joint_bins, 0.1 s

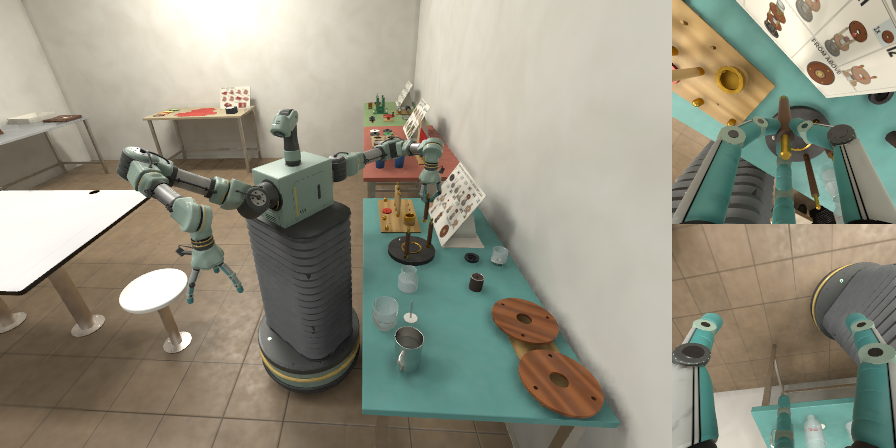R joints 38 133 -48 138 -90 78 81, 173 -470 219, 0 0 -100, 0 100 0, 142, tips 0 -82 147, 71 41 147, -71 41 147. L joints 90 86 -76 110 -132 130 0, 355 495 201, 1 0 -100, 92 38 1, 13, tips 0 15 146, 12 -7 146, -13 -7 146. Torso joints 257. Base. Camera 981 -751 867, -61 62 -50, 73 68 -4

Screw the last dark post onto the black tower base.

128 128 128 128 128 128 128 255 128 128 128 128 128 128 128 128 128 127 124 132 138 131 132 155 0 128 128 128 128 128 128 128 128 128 128 128 128 128
